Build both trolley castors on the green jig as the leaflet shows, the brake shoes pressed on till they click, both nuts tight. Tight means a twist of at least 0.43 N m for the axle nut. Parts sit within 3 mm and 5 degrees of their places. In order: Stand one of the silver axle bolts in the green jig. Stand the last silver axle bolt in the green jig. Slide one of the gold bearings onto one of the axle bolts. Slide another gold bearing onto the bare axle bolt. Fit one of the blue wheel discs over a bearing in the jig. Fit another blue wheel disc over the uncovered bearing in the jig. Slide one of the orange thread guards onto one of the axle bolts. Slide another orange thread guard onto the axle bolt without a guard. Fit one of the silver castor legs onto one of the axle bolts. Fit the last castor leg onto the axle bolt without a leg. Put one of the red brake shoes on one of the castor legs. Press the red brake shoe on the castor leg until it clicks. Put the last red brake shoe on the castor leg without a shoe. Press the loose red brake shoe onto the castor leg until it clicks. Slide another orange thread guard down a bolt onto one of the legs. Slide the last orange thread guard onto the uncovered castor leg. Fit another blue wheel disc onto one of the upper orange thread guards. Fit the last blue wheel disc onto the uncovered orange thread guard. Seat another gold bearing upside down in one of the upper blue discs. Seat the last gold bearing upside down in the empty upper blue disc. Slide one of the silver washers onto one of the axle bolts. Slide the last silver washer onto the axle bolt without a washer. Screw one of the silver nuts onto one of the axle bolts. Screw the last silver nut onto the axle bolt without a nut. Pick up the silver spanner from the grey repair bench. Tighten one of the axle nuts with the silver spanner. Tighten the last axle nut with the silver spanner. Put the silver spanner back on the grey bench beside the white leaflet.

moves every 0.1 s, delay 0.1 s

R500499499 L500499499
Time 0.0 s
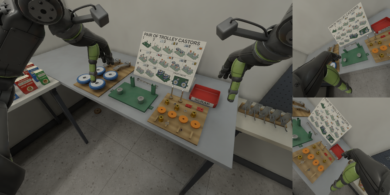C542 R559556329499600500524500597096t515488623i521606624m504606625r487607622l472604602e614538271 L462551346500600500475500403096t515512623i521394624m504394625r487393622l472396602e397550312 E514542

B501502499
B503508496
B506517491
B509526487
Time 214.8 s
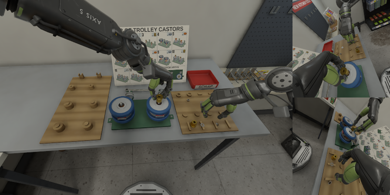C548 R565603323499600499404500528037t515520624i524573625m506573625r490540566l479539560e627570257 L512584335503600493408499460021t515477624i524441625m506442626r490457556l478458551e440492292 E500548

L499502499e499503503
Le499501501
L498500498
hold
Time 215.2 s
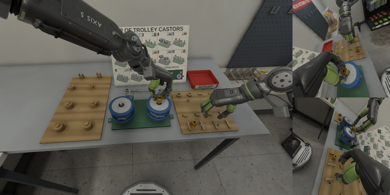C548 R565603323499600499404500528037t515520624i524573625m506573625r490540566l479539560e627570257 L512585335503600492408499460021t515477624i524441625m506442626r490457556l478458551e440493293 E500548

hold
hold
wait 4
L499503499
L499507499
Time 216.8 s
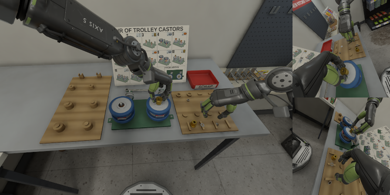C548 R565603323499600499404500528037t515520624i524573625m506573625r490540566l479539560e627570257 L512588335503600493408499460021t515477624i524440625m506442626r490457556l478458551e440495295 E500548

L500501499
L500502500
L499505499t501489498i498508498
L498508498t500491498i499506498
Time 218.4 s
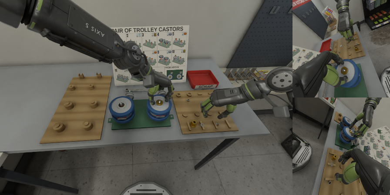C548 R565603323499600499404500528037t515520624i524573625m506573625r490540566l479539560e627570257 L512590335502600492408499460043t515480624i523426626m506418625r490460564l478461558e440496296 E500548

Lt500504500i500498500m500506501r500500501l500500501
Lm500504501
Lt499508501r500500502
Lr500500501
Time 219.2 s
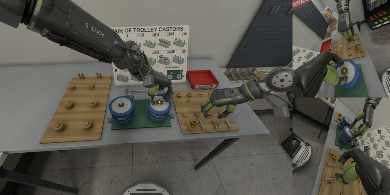C548 R565603323499600499404500528037t515520624i524573625m506573625r490540566l479539560e627570257 L512590335503600493408500460039t515481624i524426625m506427625r490460566l478461559e440496296 E500548

R489503498501517500500 L496481500500499497500t500502500i500498500m500497500
R482505497501528500500 L488479500500497486500m500497500
R476507496501535500500 L479483499499497475500
R474507497501536501500 L473486500499496469500
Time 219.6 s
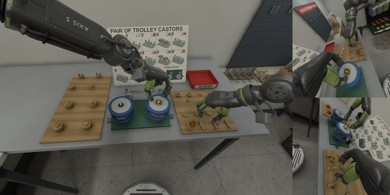C548 R559605322499600500418499557037t515520624i524573625m506573625r490540566l479539560e628568255 L509583335516598493410511458043t515482624i524424625m506424625r490460566l478461559e431496295 E500548

R475506498501534501500 L472487501499495467500
R482505498501528501500 L474488501499495468500
R489503499501520501500 L477489501500496470500e440582484
R494502498501513500500 L479490500501496472500e457576479
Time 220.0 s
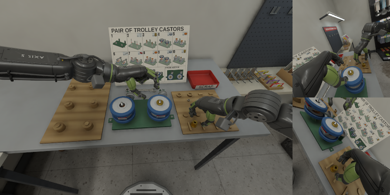C548 R551608321499600502450498587037t515520624i524573625m506573625r490540566l479539560e627573257 L500578335559580494428549452044t515483624i524424625m506424625r490460566l478461559e394525295 E500548

R496501498501508500500 L479490499501496473500e468572476
R498500499500504500500 L479491500501496473500e477565474
L479491500501496472500e487557476
L479491501501496471500e493552477
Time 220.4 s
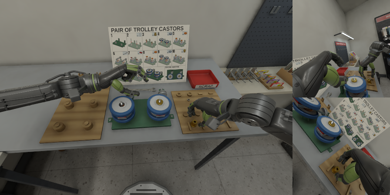C548 R549608321499600502460497591037t515520624i524573625m506573625r490540566l479539560e625577260 L492573336585552499455573449044t515483624i524424625m506424625r490460566l478461559e379554285 E500548

L478491501502495468500e499548480
L478491501502495468500e503541485
L483492501502496475500
L490495500502497483500
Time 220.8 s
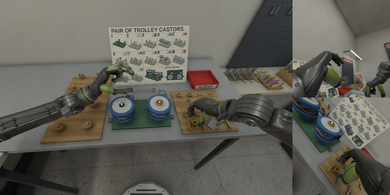C548 R549609321499600502460497591037t515520624i524573625m506573625r490540566l479539560e625577260 L483569337599512506493586450044t515483624i524424625m506424625r490460566l478461559e378574276 E500548

L496497499501499490500
hold
hold
L500499499500500500500
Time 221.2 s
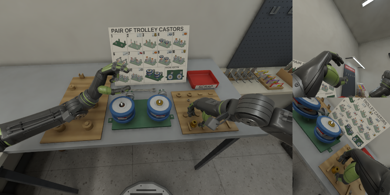C548 R549609321499600502459497591037t515520624i524573625m506573625r490540566l479539560e625577260 L481567337600500507504587451044t515483624i524424625m506424625r490460566l478461559e379579275 E500548

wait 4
L501499499
hold
hold
R501506499
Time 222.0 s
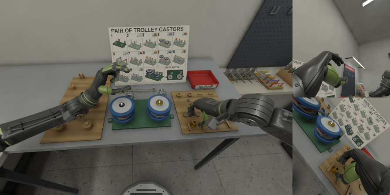C548 R549609321499600502459497591037t515520624i524573625m506573625r490540566l479539560e625577260 L481567337600500508504587451044t515483624i524424625m506424625r490460566l478461559e379579275 E500548

R501513499 L500499499
R501515499
R500512499501500500500
R500507499
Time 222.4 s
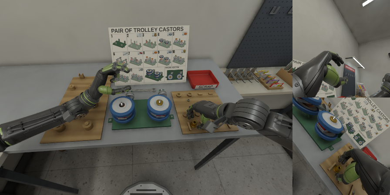C548 R550614321499600502459497591037t515520624i524573625m506573625r490540566l479539560e625578259 L481567337600500508504587451044t515483624i524424625m506424625r490460566l478461559e379579276 E500548

hold
hold
Rt500505500i499495500m500495500
hold
Rt500505500i500495500m500495500
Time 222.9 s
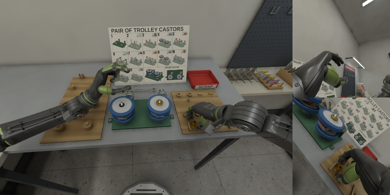C548 R550615321499600503459497591035t515522624i524572625m506572625r490540566l479539560e625579258 L481567337600500508504587451044t515483624i524424625m506424625r490460566l478461559e379579276 E500548

Rt500504500i500495500m500495500
Rt500504500i500495500m500495500
Rt500504500i500495500m500495500
Rt500504500i500495500m500495500
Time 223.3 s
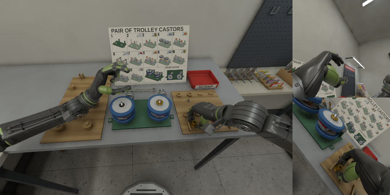C548 R550615321499600503459497591022t515528624i524565625m506565625r490540566l479539560e625579258 L481567337600500508504587451044t515483624i524424625m506424625r490460566l478461559e379579276 E500548

Rt500504500i500495500m500495500
Rt500499500i500495500m500499500
Rt500504499i500499499m500498499l500500499
Rt501510497i499498498m500497498r500500498l500501498
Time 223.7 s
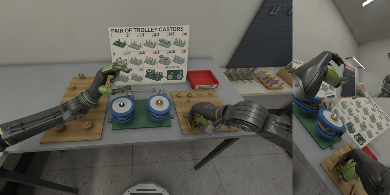C548 R550615321499600503459497591017t515529625i524560626m506561626r490540566l479539560e625579258 L481567337600500508504587451044t515483624i524424625m506424625r490460566l478461559e379579275 E500548

Rr500500497l501500497
Ri499497499m500496498r500500497l501501497
R500497499t500507498i499496499r500500497
R499486499r500500497l500500498
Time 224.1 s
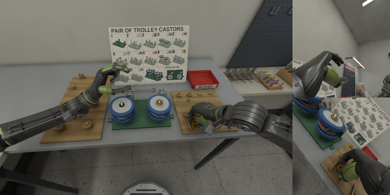C548 R550615321499600503459497591015t515531624i524561625m506561625r490540563l479539557e625579258 L481567337600500508504587451044t515483624i524424625m506424625r490460566l478461559e379579275 E500548

R498474500501499502500t500508498r500500497l500500498
R491461502505496507500r500500497l500500498
R484455503508493513500l500501498
R477460504511490519500r500501498l500501498
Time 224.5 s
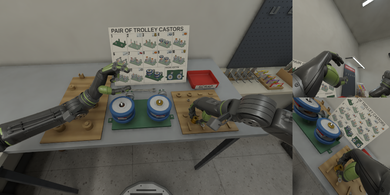C548 R548606322494600506457492590015t515531624i523561625m507561625r490540559l479540554e625576259 L481567337600500508504587451044t515483624i524424625m506424625r490460566l478461559e379579275 E500548

R472470506513487524500l500501498
R470477507513486526500
R469480508512486528500r499501499l500501499
R469481509511486529500
